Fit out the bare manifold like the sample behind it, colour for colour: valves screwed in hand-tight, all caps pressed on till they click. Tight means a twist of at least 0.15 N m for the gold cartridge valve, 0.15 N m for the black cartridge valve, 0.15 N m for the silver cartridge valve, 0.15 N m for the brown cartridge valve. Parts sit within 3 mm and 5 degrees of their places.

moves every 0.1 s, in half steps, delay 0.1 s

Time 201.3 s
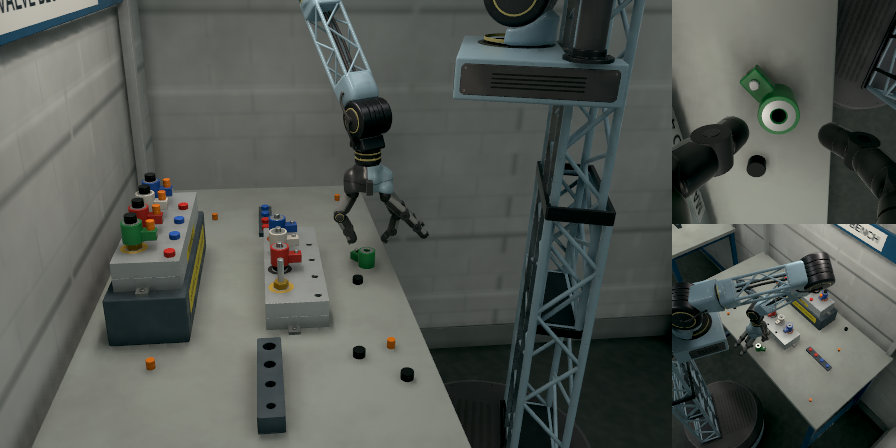C523 R523655589504600500600496500054t500460676i530622660m500538678r470624657e488493650

hold
hold
R498508501502504499500
R496516501502506499500
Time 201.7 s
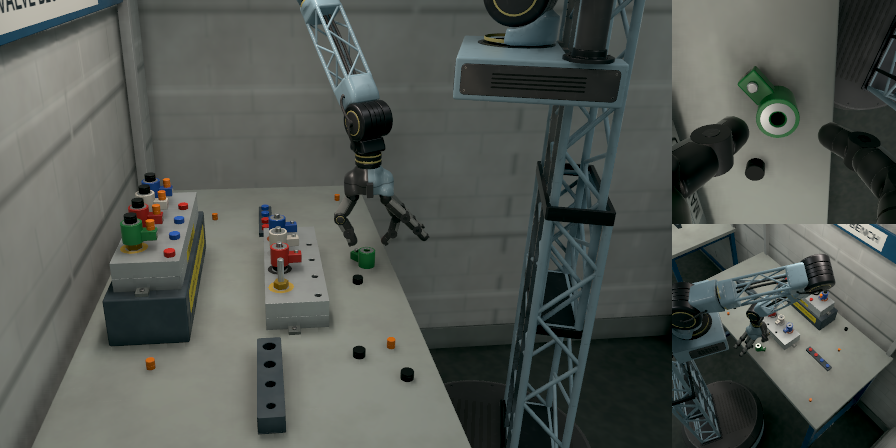C523 R523656589504600499600496500054t500460676i530622660m500538678r470624657e488494651

R496526501500506500500
R498530501
R500530500500502500500
R498526501t500502500i500503497m500498500
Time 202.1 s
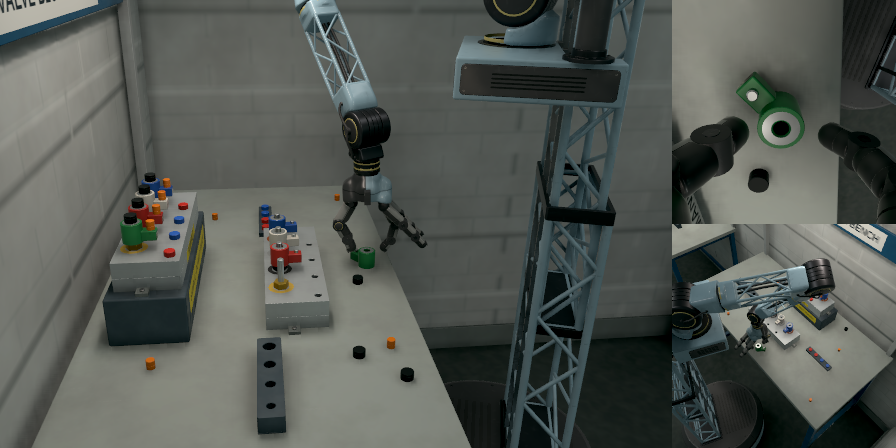C523 R523661589504600500600496496054t500460676i530622660m500538678r470624657e487500651

R499518498t500505500m500495500
R500510500t500509500m500492500
R500504500t500511500m500489500
Rt500502499m500497499
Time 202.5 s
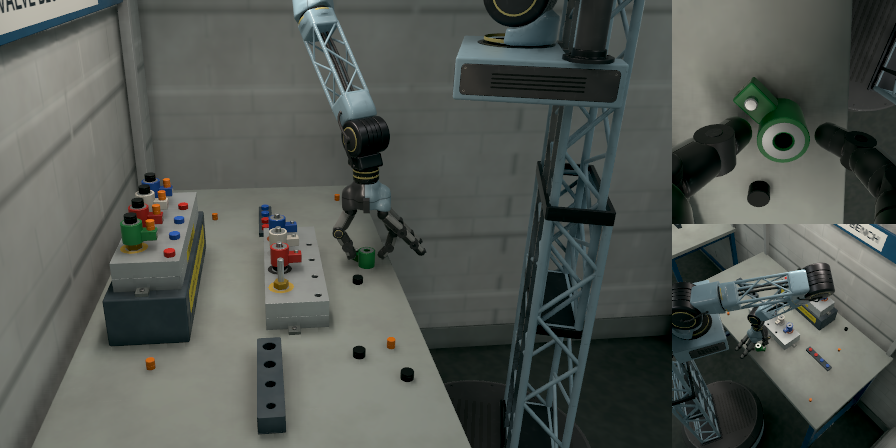C523 R522665589504600500600496496047t500464676i530621660m500534678r470624657e486504651

Rt500509497i500501499m500487496r500496503
Rt500515495i500497502m500478492r500493506
Rt500519494i500494505m500473490r500493506
Rt500516495i500493505m500476492r500492506
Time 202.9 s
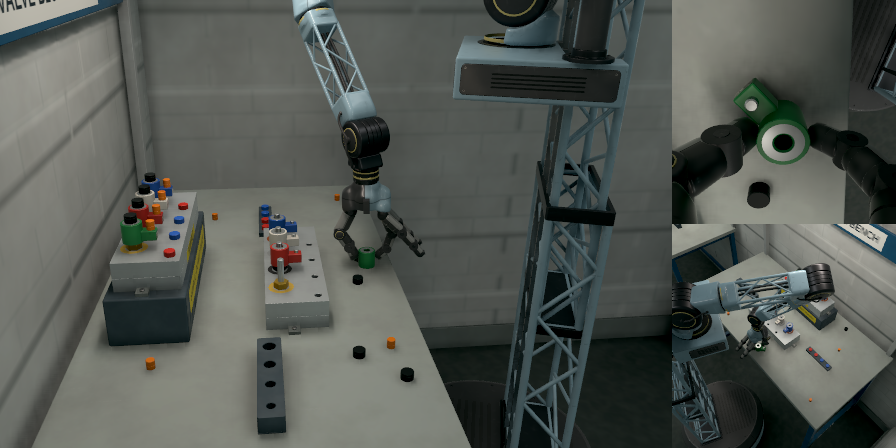C523 R522665589504600500600496496035t500469675i530619662m500527677r470621660e486505651

R502496499500502500500t500510498i500493505m500485496r500492506
R499486498500506500500t500507498m500489497r500492506
R497472495500512500500i500493504r500492505
R482460480500530500500t500508498i500495503r500492505
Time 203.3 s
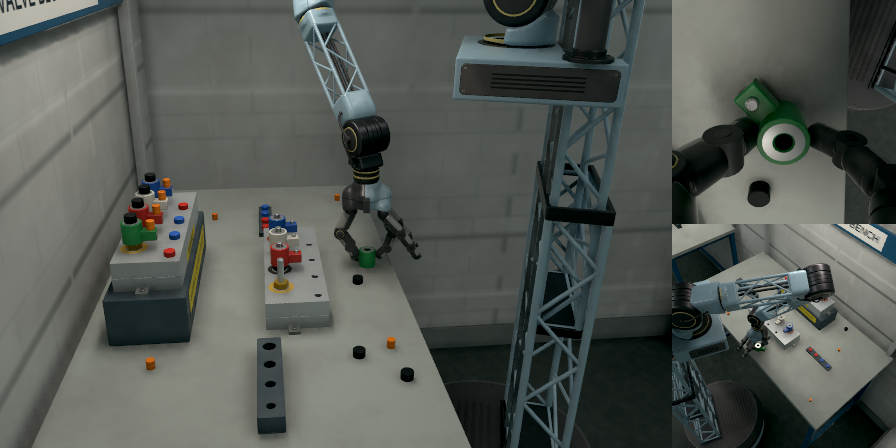C523 R522664589504600500600496494035t500469675i530610669m500527677r470612667e487504652

R465452462500550500500t500509497m500486496r500493504
R445448440500572500500t500511497i500496502m500483495r500493504e510482516
R432448423500590500500t500514496m500480493r500494503e508500514
R426450414500600500500t500516495i500496502m500477492r500495502e502512506
